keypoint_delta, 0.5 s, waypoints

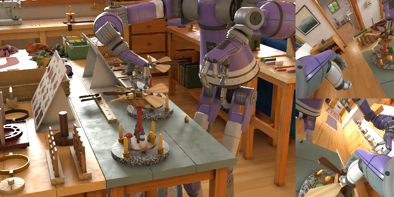R -35 448 1463, 4 99 -16, 99 -6 -14, 12, tips 15 28 124, 15 65 125, 7 46 67, -10 41 60. L 204 373 1244, -2 100 0, 88 2 47, 44, tips 15 -17 124, 23 -76 125, 7 -76 125, -10 -40 66. Base. Camera 701, -1 32 95, 100 2 0

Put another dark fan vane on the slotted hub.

R471448551495500508483501495t500500500i500501500m500498506r500499505 L500500500t500500500r500500500
